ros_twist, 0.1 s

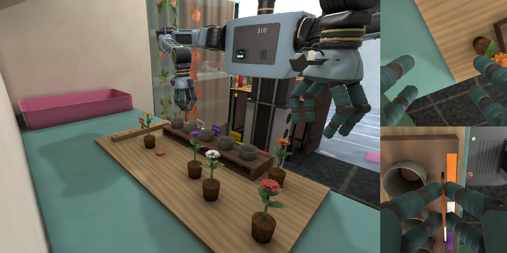R 315 -180 132, 0 14 -99, -100 2 0, 0, tips 19 -7 130, 19 6 131, -19 7 131, -19 -7 130. L 442 358 238, 1 0 -100, -44 -90 0, 58, tips 19 37 131, 19 -37 131, -19 -37 131, -19 36 131. Base. Camera 869 454 368, -63 -69 -36, -74 67 0

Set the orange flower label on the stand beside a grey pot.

right_twist: {linear: {x: 0.002, y: -0.002, z: -0.054}, angular: {x: 0.00, y: 0.00, z: 0.00}}
right_gripper: {position: 0.000}
right_thumb: {thumb_x: 0.000, thumb_y: 0.000, thumb_z: 0.000}
right_index: {index_x: 0.000, index_y: 0.000, index_z: 0.000}
right_middle: {middle_x: 0.000, middle_y: 0.000, middle_z: 0.000}
right_ring: {ring_x: 0.000, ring_y: 0.000, ring_z: 0.000}
left_twist: {linear: {x: 0.000, y: 0.000, z: 0.000}, angular: {x: 0.00, y: 0.00, z: 0.00}}
left_gripper: {position: 0.058}
left_thumb: {thumb_x: 0.000, thumb_y: 0.000, thumb_z: 0.000}
left_index: {index_x: 0.000, index_y: 0.000, index_z: 0.000}
left_middle: {middle_x: 0.000, middle_y: 0.000, middle_z: 0.000}
left_ring: {ring_x: 0.000, ring_y: 0.000, ring_z: 0.000}
cmd_vel: {linear: {x: 0.000, y: 0.000}, angular: {z: 0.00}}
